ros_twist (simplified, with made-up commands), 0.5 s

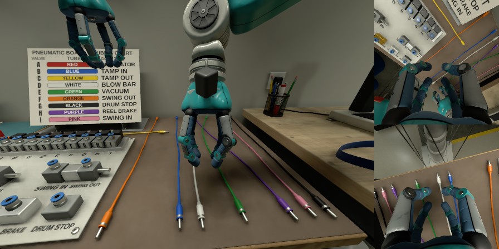R 345 -34 104, -35 1 -94, 76 58 -28, 32, tips 0 -23 124, 22 0 123, 0 23 123, -23 0 123. L 479 183 258, 4 -4 -100, 99 13 3, 32, tips 0 23 123, 22 0 123, 0 -23 123, -22 0 123. Base. Head 0 25. Camera 168 -1 249, 91 0 -42, 0 -100 0

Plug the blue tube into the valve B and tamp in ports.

right_twist: {linear: {x: -0.048, y: 0.056, z: -0.040}, angular: {x: 0.09, y: 0.63, z: 0.27}}
right_gripper: {position: 0.032}
right_thumb: {thumb_x: 0.000, thumb_y: 0.000, thumb_z: 0.000}
right_index: {index_x: 0.000, index_y: 0.000, index_z: 0.000}
right_middle: {middle_x: 0.000, middle_y: 0.000, middle_z: 0.000}
right_ring: {ring_x: 0.000, ring_y: 0.000, ring_z: 0.000}
left_twist: {linear: {x: 0.076, y: -0.007, z: -0.106}, angular: {x: 0.38, y: -0.30, z: -0.43}}
left_gripper: {position: 0.032}
left_thumb: {thumb_x: 0.000, thumb_y: 0.000, thumb_z: 0.000}
left_index: {index_x: 0.000, index_y: 0.000, index_z: 0.000}
left_middle: {middle_x: 0.000, middle_y: 0.000, middle_z: 0.000}
left_ring: {ring_x: 0.000, ring_y: 0.000, ring_z: 0.000}
cmd_vel: {linear: {x: 0.000, y: 0.000}, angular: {z: 0.000}}
head: {pan: 0.00, tilt: 0.00}
